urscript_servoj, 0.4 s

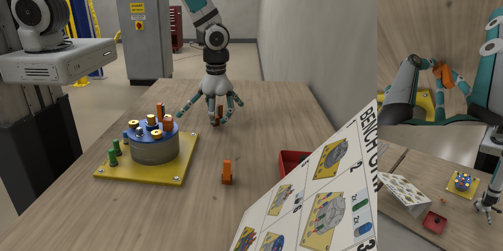R joints -7 39 110 0 30 67, 551 60 28, 0 0 -100, 50 -87 0, 37, tips 0 -27 147, 113 -37 129, 16 22 147, -16 22 146, -113 -36 130. Torso joints 755. Base. Camera 626 -697 392, -19 87 -46, 98 20 -4
servoj([-0.1210, 0.6891, 1.9229, -0.0011, 0.5254, 1.1718])
rq_move(195)
set_thumb([0.000, -0.027, 0.147])
set_index([0.113, -0.037, 0.129])
set_middle([0.016, 0.022, 0.147])
set_ring([-0.016, 0.022, 0.146])
set_little([-0.113, -0.036, 0.130])
set_torso([0.755])
set_base([0.000, 0.000, 0.0000])

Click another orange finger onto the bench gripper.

rq_move(217)
set_thumb([0.000, -0.018, 0.147])
set_middle([0.011, 0.015, 0.147])
set_ring([-0.012, 0.017, 0.146])
set_little([-0.112, -0.036, 0.129])
